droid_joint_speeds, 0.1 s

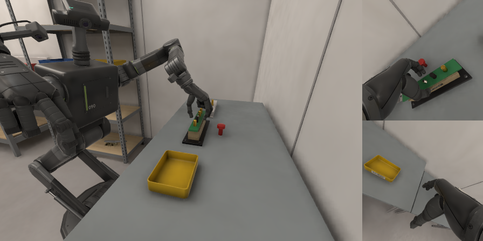R joints 21 109 15 113 102 -73 27, 424 -402 207, 0 0 -100, 100 0 0, 96, tips 15 -12 123, 23 106 124, 6 106 125, -10 40 66, -21 39 60. L joints 130 31 -113 107 75 -70 85, 548 103 77, 0 0 -100, -100 -10 0, 44, tips 15 -18 125, 24 -77 126, 6 -77 126, -10 -40 66, -21 -39 59. Torso joints 177. Base. Camera 726 -554 351, -33 85 -40, 93 36 0

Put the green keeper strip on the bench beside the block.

[0.01, 0.00, 0.00, 0.00, 0.00, 0.00, 0.00, 0.00, 0.000, 0.000, 0.000, 0.000, 0.000, 0.000, 0.000, 0.000, 0.000, 0.000, 0.000, 0.000, 0.000, 0.000, 0.000, -0.05, 0.00, -0.02, 0.01, -0.07, 0.02, 0.05, 0.54, 0.000, 0.000, 0.000, 0.000, 0.000, 0.000, 0.000, 0.000, 0.000, 0.000, 0.000, 0.000, 0.000, 0.000, 0.000, 0.000, 0.000, 0.000, 0.00]
